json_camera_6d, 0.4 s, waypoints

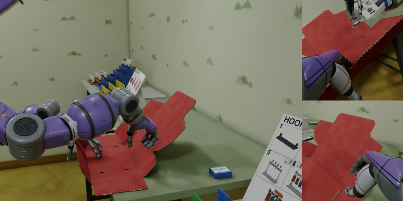R -45 143 1220, -23 82 52, 84 -10 54, 39, tips 15 20 124, 21 74 125, 4 74 125, -13 75 122. L -259 216 1380, 13 97 21, -99 13 2, 96, tips 15 12 123, 21 -105 124, 4 -106 125, -13 -107 121. Base. Camera 1305, -3 -98 -21
{"right": {"position": [-0.045, 0.143, 1.220], "rotation": [-0.495, -0.562, 0.663, 0.836, -0.102, 0.539], "gripper": 0.039, "thumb": [0.015, 0.020, 0.124], "index": [0.021, 0.074, 0.125], "middle": [0.004, 0.074, 0.125], "ring": [-0.013, 0.075, 0.122]}, "left": {"position": [-0.259, 0.216, 1.380], "rotation": [0.003, 0.209, -0.978, -0.992, 0.128, 0.024], "gripper": 0.096, "thumb": [0.015, 0.012, 0.123], "index": [0.021, -0.105, 0.124], "middle": [0.004, -0.106, 0.125], "ring": [-0.013, -0.107, 0.121]}, "base": [0.000, 0.000, 0.000]}

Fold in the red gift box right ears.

{"right": {"position": [-0.009, 0.160, 1.193], "rotation": [-0.231, -0.643, 0.730, 0.947, 0.023, 0.320], "gripper": 0.039, "thumb": [0.015, 0.020, 0.124], "index": [0.021, 0.074, 0.125], "middle": [0.004, 0.074, 0.125], "ring": [-0.013, 0.075, 0.122]}, "left": {"position": [-0.259, 0.227, 1.383], "rotation": [0.004, 0.209, -0.978, -0.993, 0.113, 0.020], "gripper": 0.096, "thumb": [0.015, 0.012, 0.123], "index": [0.021, -0.105, 0.125], "middle": [0.004, -0.106, 0.125], "ring": [-0.013, -0.106, 0.121]}, "base": [0.000, 0.000, 0.000]}
